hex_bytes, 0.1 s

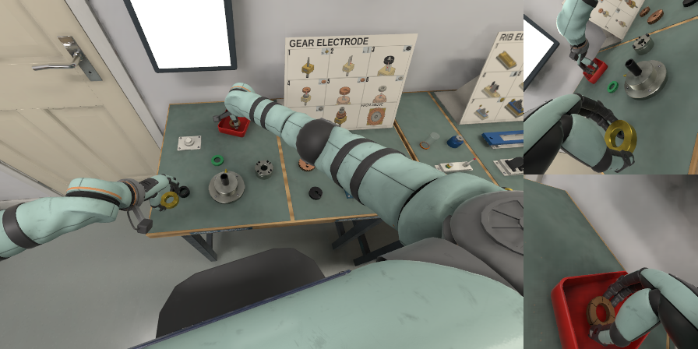R -89 589 577, 1 100 0, -27 0 96, 35, tips 13 14 104, 20 63 105, 5 62 105. L -233 518 231, -1 100 -1, -36 -1 -93, 38, tips 13 -13 105, 20 -64 105, 5 -64 105. Base. Head -17 56. Camera 1427, 2 86 51, 100 -2 0

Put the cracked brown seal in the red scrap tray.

80080080080080080095D7FA7BF807806827801800821807800800800800800800B46800800800800800800800800800800800800800800
